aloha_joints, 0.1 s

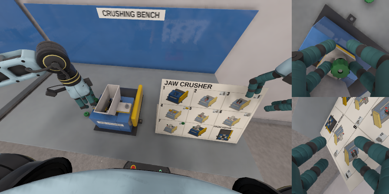R joints 144 81 -109 121 116 -115 15, 331 -332 314, 0 -1 -100, 87 49 0, 36, tips 19 -26 131, 19 26 131, -19 26 131, -19 -26 131. L joints -35 104 44 132 -76 89 84, 353 281 183, 0 0 -100, 83 55 0, 13, tips 19 15 131, 19 -14 130, -19 -20 132, -19 21 132. Torso joints 637. Camera 126 6 550, 60 5 -79, 9 -100 0
[-0.613, 1.811, 0.776, 2.298, -1.332, 1.549, 1.466, 0.11, 0.019, 0.015, 0.131, 0.019, -0.014, 0.130, -0.019, -0.020, 0.132, -0.019, 0.021, 0.132, 2.511, 1.412, -1.898, 2.114, 2.021, -2.007, 0.259, 0.33, 0.019, -0.026, 0.131, 0.019, 0.026, 0.131, -0.019, 0.026, 0.131, -0.019, -0.026, 0.131, 0.637]

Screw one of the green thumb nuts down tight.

[-0.624, 1.828, 0.775, 2.268, -1.330, 1.537, 1.054, 0.17, 0.019, 0.017, 0.131, 0.019, -0.018, 0.132, -0.019, -0.017, 0.132, -0.019, 0.016, 0.131, 2.511, 1.412, -1.898, 2.114, 2.021, -2.007, 0.259, 0.33, 0.019, -0.026, 0.132, 0.019, 0.026, 0.131, -0.019, 0.026, 0.131, -0.019, -0.026, 0.131, 0.637]
